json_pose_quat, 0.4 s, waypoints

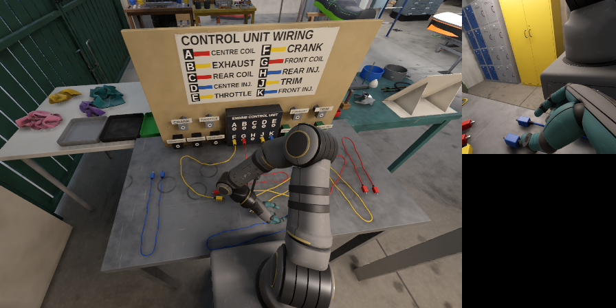R 269 -62 67, 10 -81 -57, -99 -12 0, 19, tips 12 17 105, 13 61 105, 6 37 62. Base. Head -8 49. Camera 17 148 706, 65 -9 -75, -14 -99 0
{"arm": {"position": [0.269, -0.062, 0.067], "rotation": [0.306, 0.663, -0.589, 0.346], "gripper": 0.019, "thumb": [0.012, 0.017, 0.105], "index": [0.013, 0.061, 0.105], "middle": [0.006, 0.037, 0.062]}, "base": [0.000, 0.000, 0.000], "head": [-0.141, 0.855]}

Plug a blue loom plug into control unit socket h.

{"arm": {"position": [0.269, -0.068, 0.038], "thumb": [0.012, 0.018, 0.105]}}
